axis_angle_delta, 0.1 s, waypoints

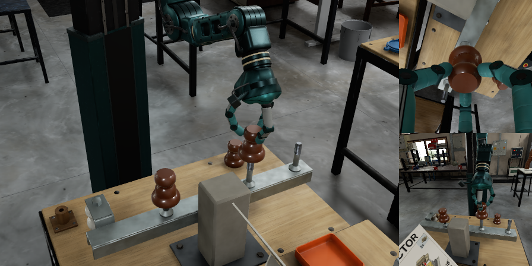R 582 -141 287, 0 0 -100, -90 43 1, 40, tips 0 -29 152, 23 14 151, -25 14 151. Base. Camera 1074 -874 878, -55 62 -56, 74 67 1

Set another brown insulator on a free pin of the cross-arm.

position: 0.0 0.0 -0.5; rotation: 0.03 -0.82 -0.57 0.1; gripper: 2.5; thumb: 0.0 1.9 -0.8; index: -2.2 -1.3 -1.2; middle: 2.3 -1.5 -1.3
base: 0.0 0.0 0.0
